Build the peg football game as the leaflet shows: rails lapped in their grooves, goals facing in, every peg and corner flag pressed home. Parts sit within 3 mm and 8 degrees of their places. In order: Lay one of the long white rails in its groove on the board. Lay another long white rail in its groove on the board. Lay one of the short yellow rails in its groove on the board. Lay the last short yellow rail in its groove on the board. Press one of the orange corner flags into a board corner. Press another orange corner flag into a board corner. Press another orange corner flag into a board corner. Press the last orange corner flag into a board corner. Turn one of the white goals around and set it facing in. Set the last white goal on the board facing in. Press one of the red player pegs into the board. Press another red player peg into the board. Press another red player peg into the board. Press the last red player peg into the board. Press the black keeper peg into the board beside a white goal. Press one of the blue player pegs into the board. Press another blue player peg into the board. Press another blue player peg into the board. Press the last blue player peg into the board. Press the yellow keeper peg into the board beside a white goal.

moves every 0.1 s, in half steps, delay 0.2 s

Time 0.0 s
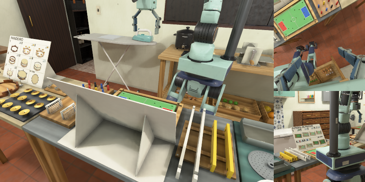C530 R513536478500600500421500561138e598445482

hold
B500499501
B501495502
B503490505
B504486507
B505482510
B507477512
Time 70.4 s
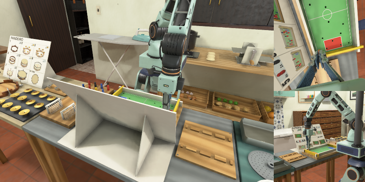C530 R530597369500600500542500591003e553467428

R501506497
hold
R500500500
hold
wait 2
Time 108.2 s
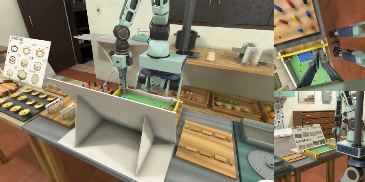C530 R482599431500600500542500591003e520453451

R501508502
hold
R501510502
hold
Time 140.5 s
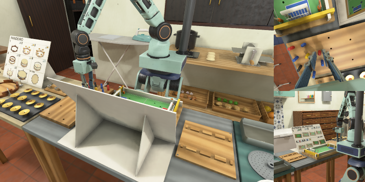C530 R436606425501600499458500409026e480468460

R500502500
hold
hold
R502498499500500500495
R502496499500500500474
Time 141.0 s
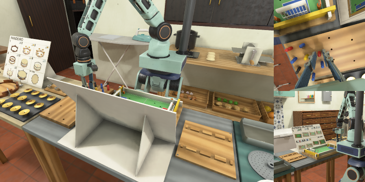C530 R436607425500600499458499409026e479469459

hold
hold
hold
hold
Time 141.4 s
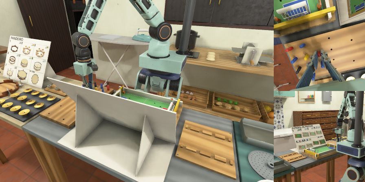C530 R436606425500600499458499409013e479469459

hold
R501492502
R503482501
R502468499
R502458499
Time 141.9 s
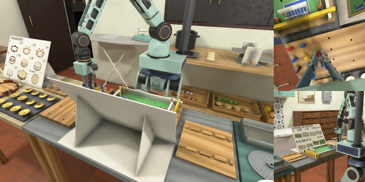C530 R436604425500600499458499409013e481467460

R502440499
R511430496
R537446480
R563472465
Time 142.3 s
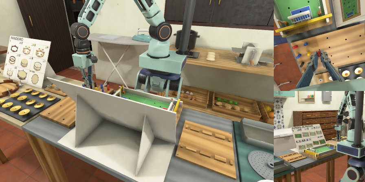C530 R438592424500600499458499409013e487461464

R577490457
R581498457
R580500455
R579500453
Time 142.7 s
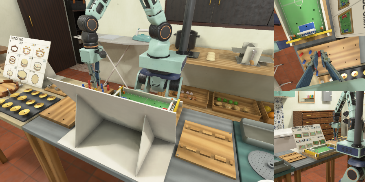C530 R453588416500600499458499409013e496457461

R580500455
R584502457
R583500460
R581500459
